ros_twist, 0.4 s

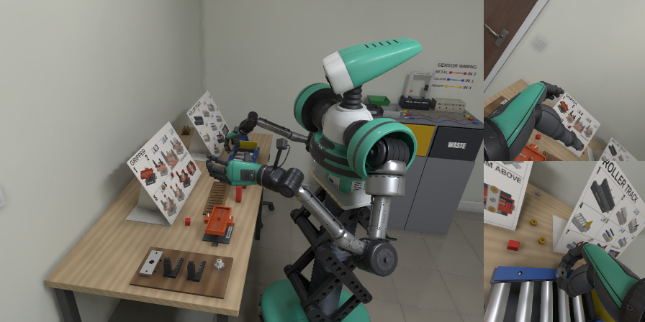R 280 -544 923, -1 1 -100, 61 -79 -1, 17, tips 15 31 123, 23 65 124, 6 63 123, -10 42 56, -22 42 51. L 459 78 1226, 9 -99 -10, -100 -9 -2, 96, tips 15 12 123, 21 -106 124, 4 -106 125, -13 -107 122, -28 -104 102. Base. Camera 683 946 1686, -26 -85 -47, -96 28 3

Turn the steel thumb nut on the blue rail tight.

right_twist: {linear: {x: 0.002, y: 0.002, z: 0.001}, angular: {x: -0.01, y: 0.01, z: -1.72}}
right_gripper: {position: 0.002}
right_thumb: {thumb_x: 0.000, thumb_y: 0.000, thumb_z: 0.000}
right_index: {index_x: 0.000, index_y: 0.000, index_z: 0.000}
right_middle: {middle_x: 0.000, middle_y: -0.003, middle_z: 0.001}
right_ring: {ring_x: 0.001, ring_y: 0.003, ring_z: -0.003}
right_little: {little_x: 0.000, little_y: 0.000, little_z: 0.000}
left_twist: {linear: {x: 0.000, y: 0.000, z: 0.000}, angular: {x: 0.00, y: 0.00, z: 0.00}}
left_gripper: {position: 0.096}
left_thumb: {thumb_x: 0.000, thumb_y: 0.000, thumb_z: 0.000}
left_index: {index_x: 0.000, index_y: 0.000, index_z: 0.000}
left_middle: {middle_x: 0.000, middle_y: 0.000, middle_z: 0.000}
left_ring: {ring_x: 0.000, ring_y: 0.000, ring_z: 0.000}
left_little: {little_x: 0.000, little_y: 0.000, little_z: 0.000}
cmd_vel: {linear: {x: 0.000, y: 0.000}, angular: {z: 0.000}}
